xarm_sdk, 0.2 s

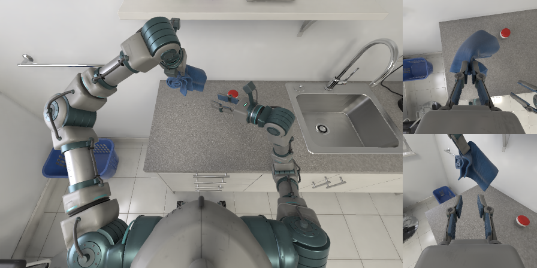R 464 -63 1226, 60 76 -26, 79 -62 2, 33. L 548 75 1289, 56 -5 -83, -16 -99 -5, 7. Base. Head 0 60. Camera 69 -1 1676, 50 0 -87, 0 -100 0
right.set_servo_cartesian([463.9, -62.6, 1226.3, 175.6, -75.0, 56.1])
right.set_gripper_position(290)
left.set_servo_cartesian([548.4, 74.9, 1288.6, -176.9, -34.1, -10.9])
left.set_gripper_position(59)
base.move(0.0, 0.0, 0.0)
head.move(-0.1, 60.0)

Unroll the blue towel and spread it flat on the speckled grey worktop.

right.set_servo_cartesian([465.3, -49.2, 1232.7, 176.0, -76.8, 54.7])
left.set_servo_cartesian([551.9, 80.3, 1307.1, -179.0, -35.8, -4.7])
left.set_gripper_position(37)
base.move(0.1, -0.1, 0.0)
head.move(-0.1, 59.9)
